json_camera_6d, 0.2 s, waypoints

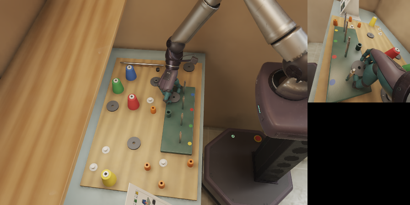R 93 -20 1120, 29 67 68, -60 68 -42, 33, tips 16 14 111, 15 80 111, 6 44 69, -10 40 61, -21 40 55. Base. Camera 1758, -5 -55 -83
{"arm": {"position": [0.093, -0.020, 1.120], "rotation": [0.743, 0.294, -0.601, -0.605, 0.679, -0.416], "gripper": 0.033, "thumb": [0.016, 0.014, 0.111], "index": [0.015, 0.080, 0.111], "middle": [0.006, 0.044, 0.069], "ring": [-0.010, 0.040, 0.061], "little": [-0.021, 0.040, 0.055]}, "base": [0.000, 0.000, 0.000]}

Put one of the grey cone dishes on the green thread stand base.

{"arm": {"position": [0.092, -0.025, 1.111], "rotation": [0.743, 0.293, -0.601, -0.605, 0.677, -0.419], "gripper": 0.018, "thumb": [0.015, 0.019, 0.110], "index": [0.016, 0.074, 0.110], "middle": [0.006, 0.044, 0.066], "ring": [-0.010, 0.040, 0.058], "little": [-0.021, 0.040, 0.053]}, "base": [0.000, 0.000, -0.001]}
